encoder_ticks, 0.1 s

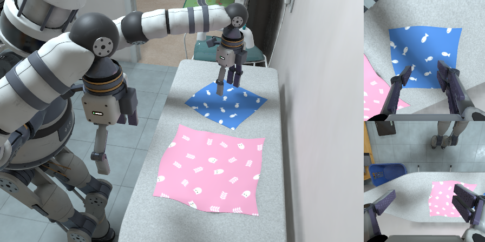R joints 169 41 70 81 -50 -115 42, 371 -250 1102, 0 0 -100, 0 100 0, 120. L joints 145 -17 -46 42 46 -94 -45, 557 200 948, 0 0 -100, 52 86 0, 60. Torso joints 378. Camera 574 -641 1558, -14 72 -68, 98 19 0
3976,2509,2847,2965,1475,734,2522,120,3692,1854,1519,2523,2573,979,1535,60,378

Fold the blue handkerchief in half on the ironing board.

3976,2509,2847,2965,1475,734,2521,120,3682,1847,1525,2539,2574,1002,1532,60,378
